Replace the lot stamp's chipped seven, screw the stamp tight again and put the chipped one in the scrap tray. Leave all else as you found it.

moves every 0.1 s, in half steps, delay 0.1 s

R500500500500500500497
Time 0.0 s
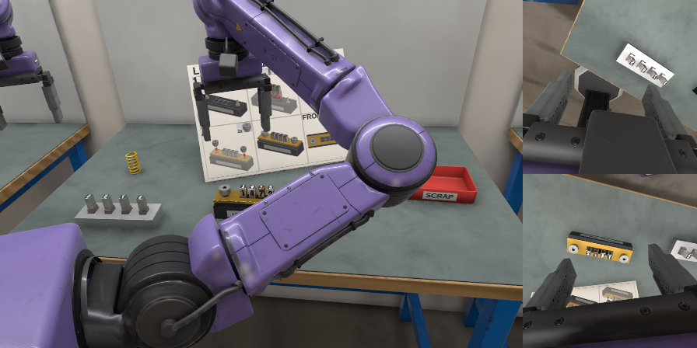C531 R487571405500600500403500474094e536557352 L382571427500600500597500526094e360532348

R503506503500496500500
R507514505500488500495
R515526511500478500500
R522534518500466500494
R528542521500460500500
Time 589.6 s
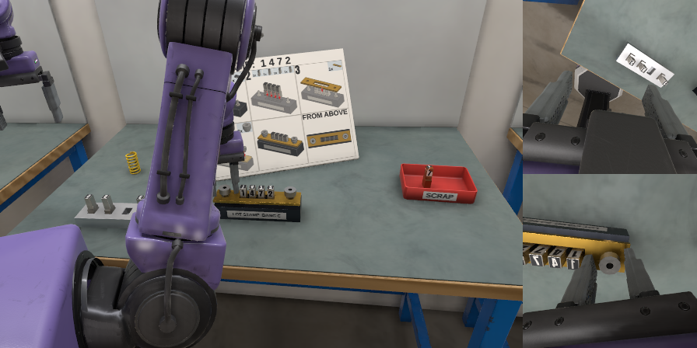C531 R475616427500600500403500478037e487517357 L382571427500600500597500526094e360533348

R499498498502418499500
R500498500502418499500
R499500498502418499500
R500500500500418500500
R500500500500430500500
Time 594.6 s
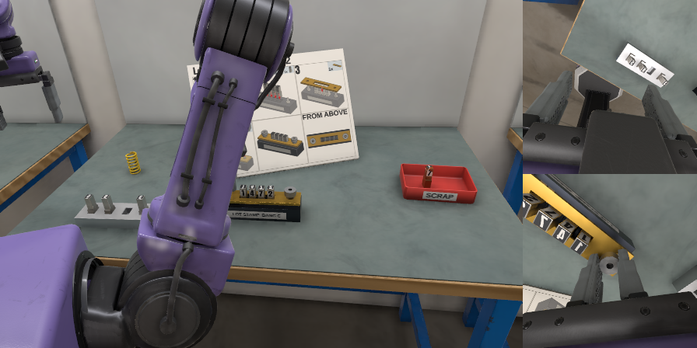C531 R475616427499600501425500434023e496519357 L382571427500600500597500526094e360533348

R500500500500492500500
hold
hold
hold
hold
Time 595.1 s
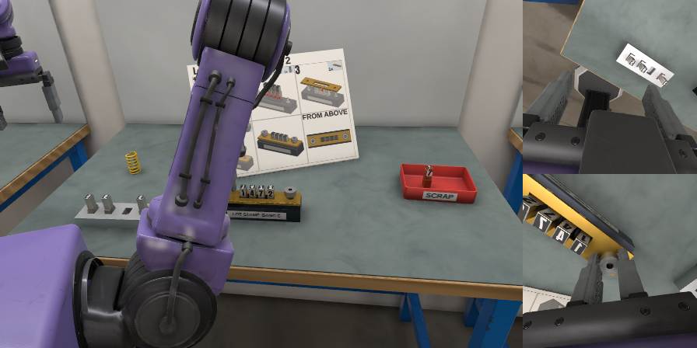C531 R475616427499600501425500434023e495519357 L383571427500600500597500526094e360533348

R500500500500498500514
hold
hold
hold
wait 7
R500500500500516500495
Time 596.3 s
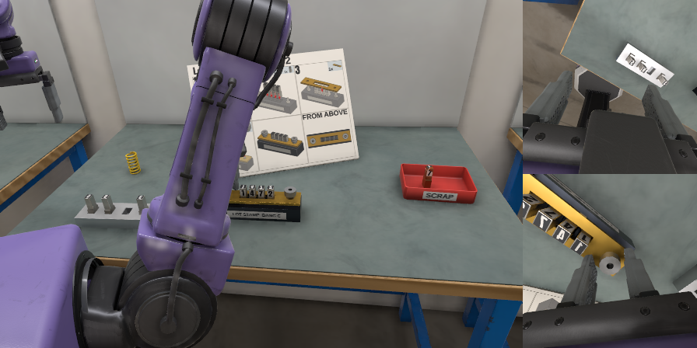C531 R475616427499600501426500433037e495519357 L383571427500600500597500526094e360533348

R500500500500528500500
R500500500500528500500
R500500500500516500505
hold
R500500500500502500500
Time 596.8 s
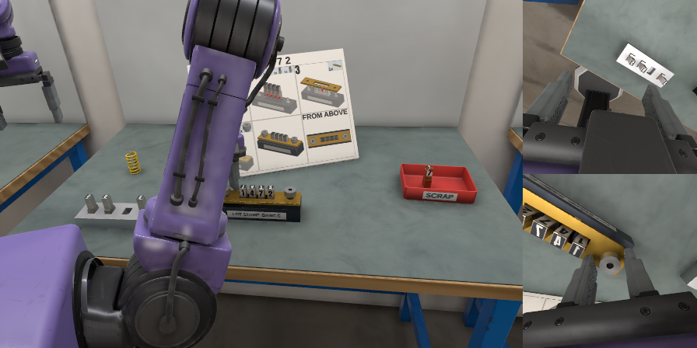C531 R475616427500600501418500443037e493518357 L382571427500600500597500526094e360533348

R500498500500502500468
hold
R500498500500500500500
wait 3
R500498500500502500500
R500500500500506500500
R500500500500508500500
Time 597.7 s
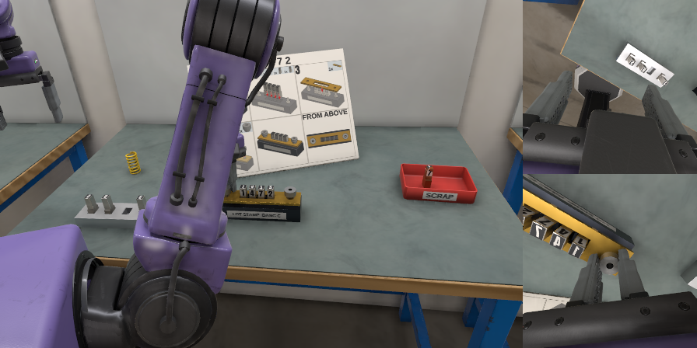C531 R475616427499600501417500444024e493518357 L382571427500600500597500526094e360533348

R500500500500512500500
hold
R500500500500508500500
R500500500500506500500
R500500500500506500500
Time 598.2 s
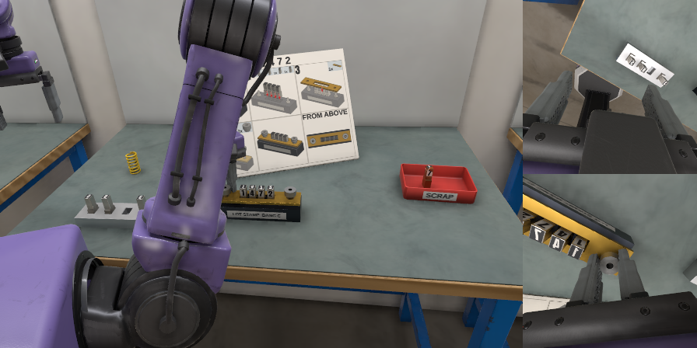C531 R475616427499600501415500448024e492518357 L382571427500600500597500526094e360533348

R500500500500506500500
hold
R500500500500506500500
hold
R500500500500506500500
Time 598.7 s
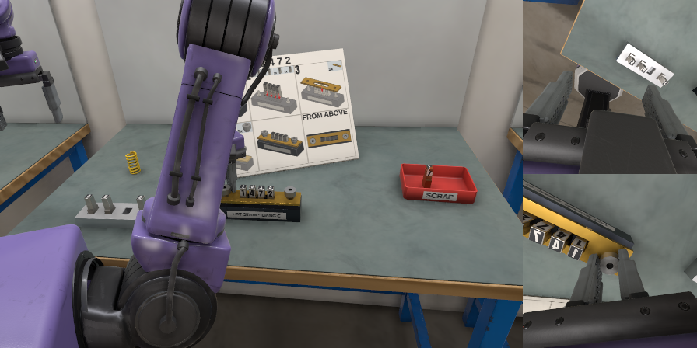C531 R475616427499600501414500450024e491518357 L382571427500600500597500526094e360533348

hold
R500498500500506500500
R499498498500506500500
R499500498500508500500
R499500498500510500500
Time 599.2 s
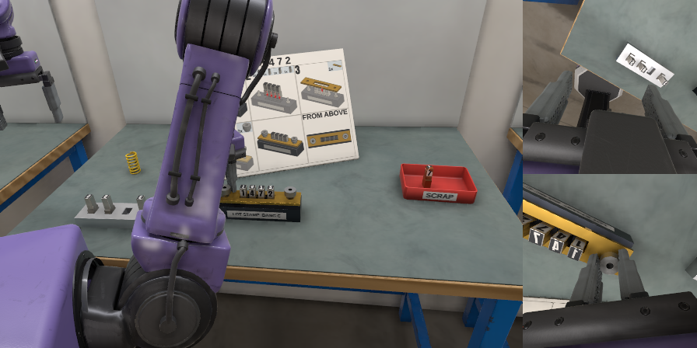C531 R475616427500600501413500452024e491518357 L383571427500600500597500526094e360533348

R499500498500510500500
R499500498500510500500
R499500498500512500500
R500500500500512500500
R500500500500512500500
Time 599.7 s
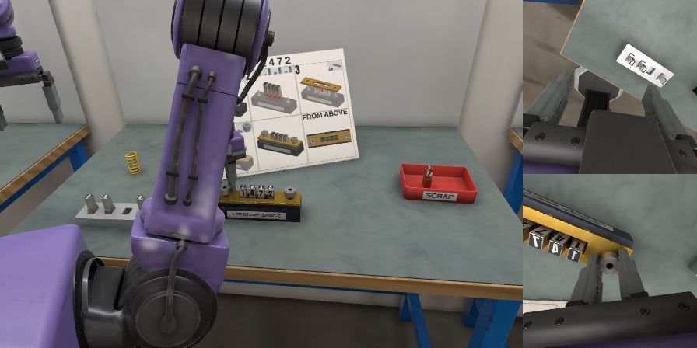C531 R475616427500600501410500457024e490517357 L383571427500600500597500526094e360533348

R500500500500512500500
R500498500500512500500
R500500500500512500500
R500500500500512500500
R500500500500512500500
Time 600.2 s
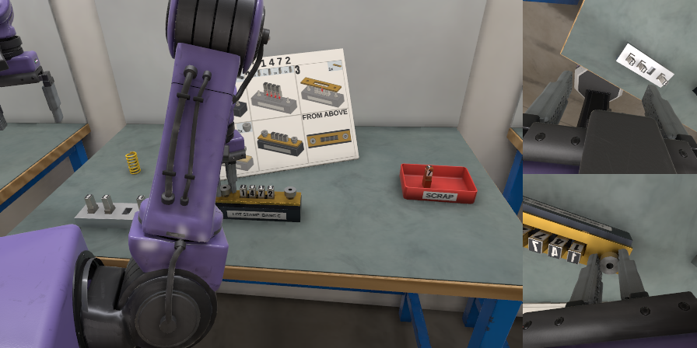C531 R475616427500600501407500463024e489517357 L383571427500600500597500526094e360533348

R500500500500512500500
R500498500500512500500
hold
hold
hold
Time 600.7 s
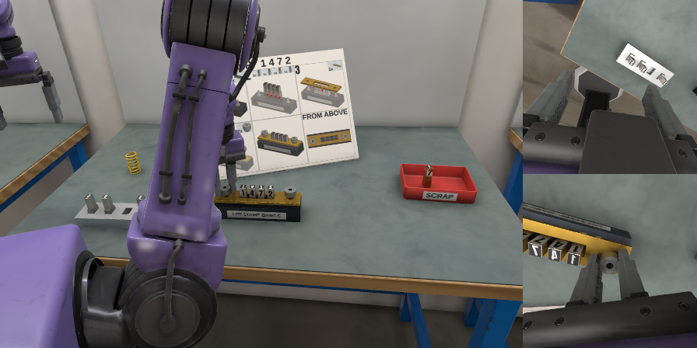C531 R475616427500600501405500468024e488517357 L382571427500600500597500526094e360533348

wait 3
R500496500
hold
hold
R500496500500504500500
R500496500500508500500
R500496500500510500500
R500496500500512500500
R500496500500510500500
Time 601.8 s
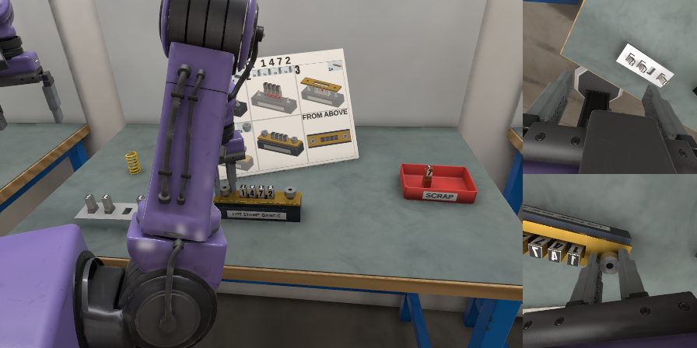C531 R475616427500600501404500471024e487517357 L383571427500600500597500526094e360533348

hold
R500496500500508500500
hold
hold
R500496500500506500500
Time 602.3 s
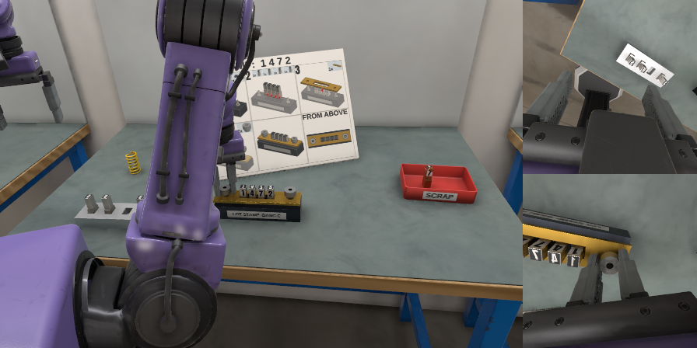C531 R475616427500600501403500474024e486516357 L383571427500600500597500526094e360533348

hold
R502496499500506500500
R502496499500506500500
R502496499500506500500
R502496499500506500500
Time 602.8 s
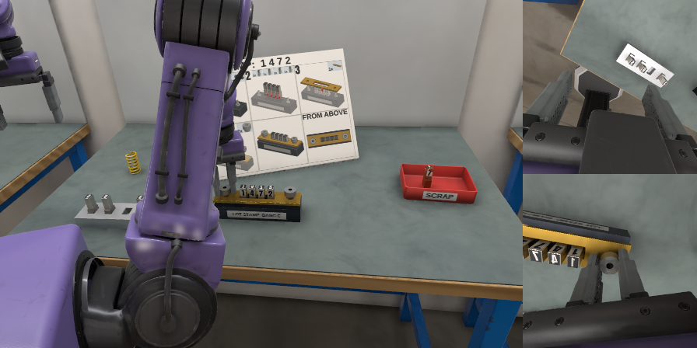C531 R475616427500600501403500476024e486516357 L382571427500600500597500526094e360533348

R502496499500506500500
R502496499500506500500
R500500500500500500500
hold
hold
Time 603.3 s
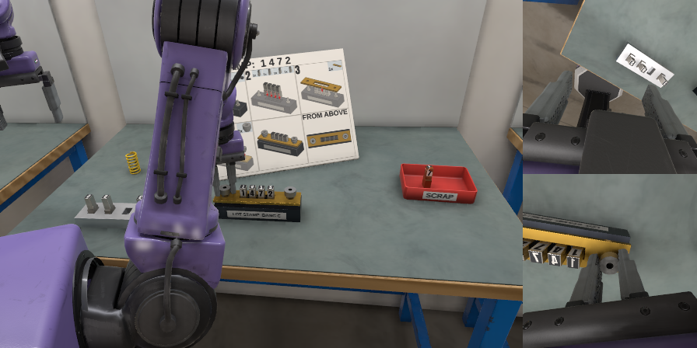C531 R475616427500600501402500478024e486516357 L382571427500600500597500526094e360533348

hold
hold
R502500499500500500515
R502500499500500500511
hold
R499498498
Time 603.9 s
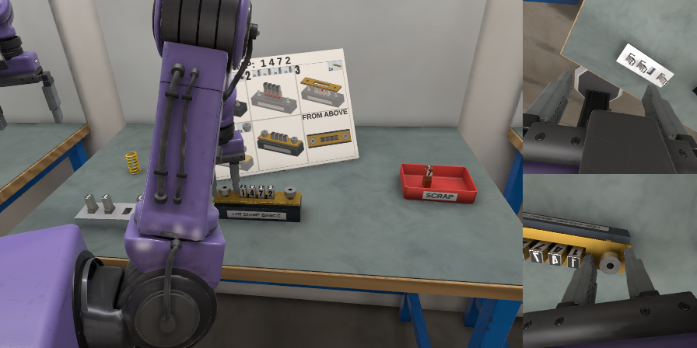C531 R475616427500600501403500478035e486516357 L383571427500600500597500526094e360533348

hold
hold
hold
R500500500
hold
hold
R500502500
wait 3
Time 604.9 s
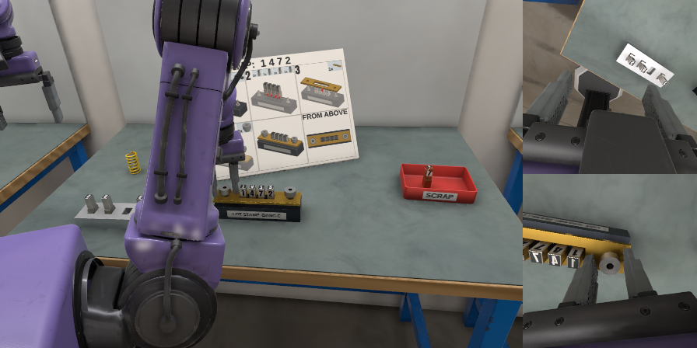C531 R475616427500600501403500478035e486516357 L383571427500600500597500526094e360533348

R500484500
R497466500500500500505
R499438498
R501420494499500498527
R507410489e483478457
R512408483497500500515e427472452
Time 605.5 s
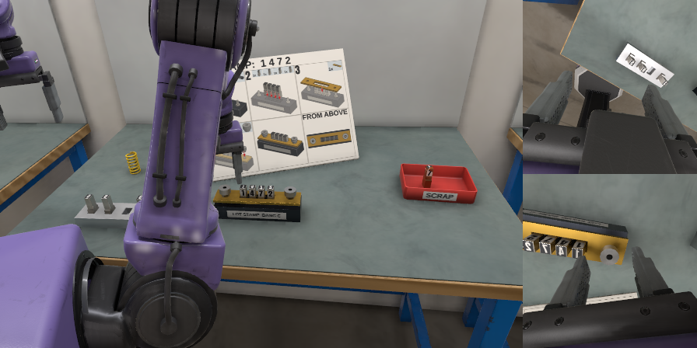C531 R475609427500600501403500478067e486515353 L383571427500600500597500526094e360533348

R518408478e378474450
R518406475500500500510e355482453
R520406471e362496458
R522410467e381504463
R520426468e412508472
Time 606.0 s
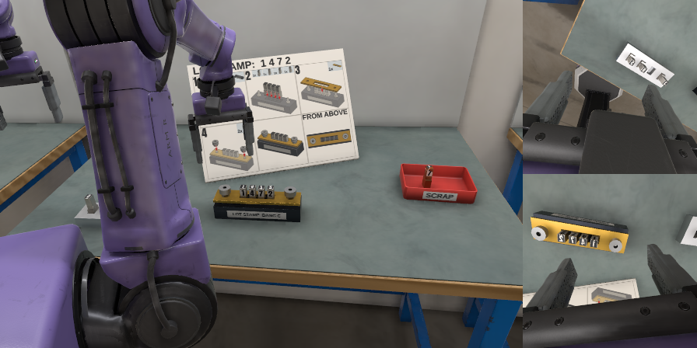C531 R478590423500600500402500478092e465510344 L382571427500600500597500526094e360533348

R517444473e441508481
R510468484
R506484492
hold
hold
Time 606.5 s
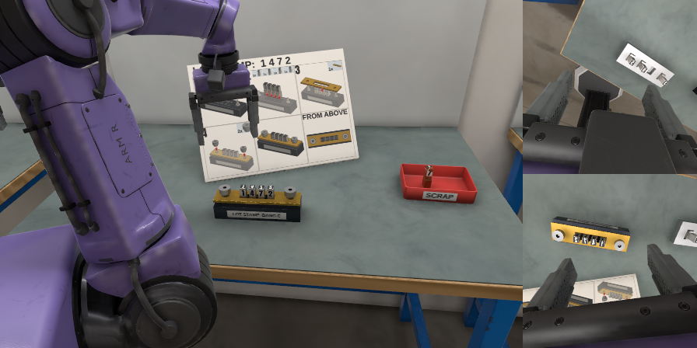C531 R481579418500600500403500478092e453511339 L382571427500600500597500526094e360533348

hold
hold
hold
hold
hold
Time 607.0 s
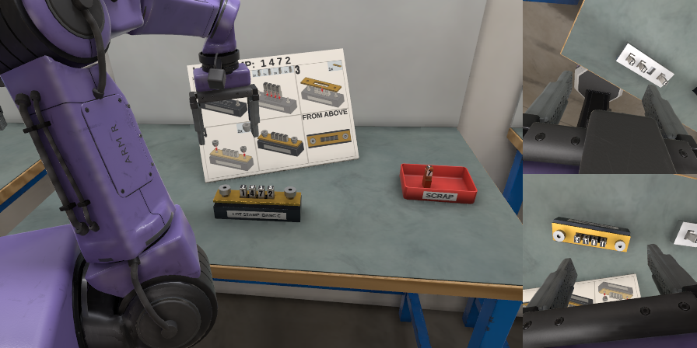C531 R481579418500600500403500478092e453511339 L382571427500600500597500526094e360533348

hold
hold
hold
hold
hold
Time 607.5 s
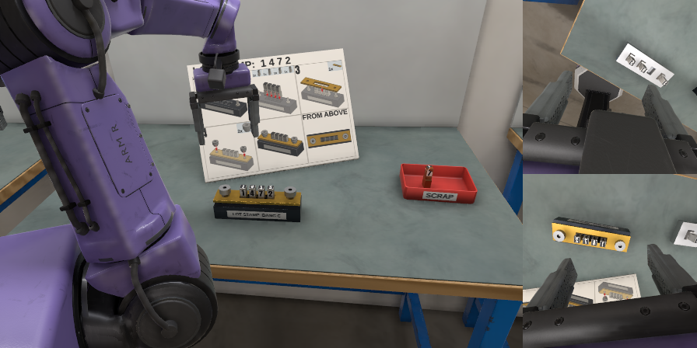C531 R481579418500600500403500478092e453511340 L383571427500600500597500526094e360533348

done
